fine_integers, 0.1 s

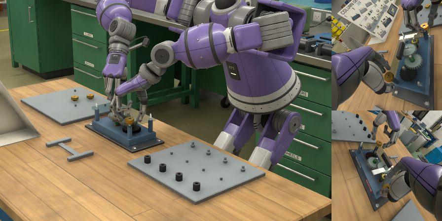R 472 -84 94, 0 1 -100, 79 61 0, 14, tips 17 32 123, 20 61 125, -1 60 124, -11 43 56. L 549 91 96, 1 0 -100, -65 76 0, 37, tips 16 -21 124, 24 -73 125, 6 -72 125, -10 -40 66. Base. Camera 1408 1310 662, -59 -73 -34, -78 63 1
47227,-8353,9359,-13897,-28106,-100,1355,1719,3197,12299,1986,6060,12521,-57,6046,12427,-1070,4273,5598,54929,9085,9641,-10804,29410,13,3694,1568,-2053,12389,2406,-7256,12513,634,-7239,12500,-1003,-4029,6584,0,0,0

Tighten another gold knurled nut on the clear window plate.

47441,-8676,9329,-14923,-27660,31,0,2044,6798,10499,1948,3879,11605,493,4158,11416,-1073,4276,5590,54970,9040,9622,-10806,29412,23,3696,1527,-2039,12364,2404,-7267,12512,584,-7193,12501,-1002,-4041,6552,-5,2,-1
